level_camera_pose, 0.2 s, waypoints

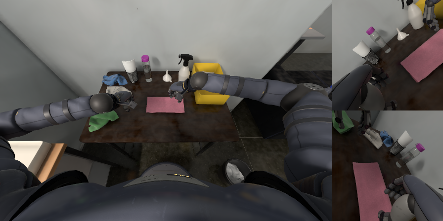R 54 506 407, 2 100 2, -71 0 71, 40, tips 15 19 124, 21 75 125, 4 75 125, -12 75 122, -27 77 110. L -197 502 352, 2 100 8, -10 9 -99, 40, tips 15 -20 124, 21 -74 125, 4 -74 125, -13 -75 122, -28 -77 109. Base. Head 0 57. Camera 1300, 0 84 54, 100 0 0
R514627352502600502429500571040t500500500i500500500m500500500r500500500l500500500 L451625338502600508490509401040t500500500i500500500m500500500r500500500l500500500 B500500500 E500500

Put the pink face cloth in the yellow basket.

R511627353502600502422500562043t500498500i500502500m500502500r500502500l500501500 L449625338501600506491506401040
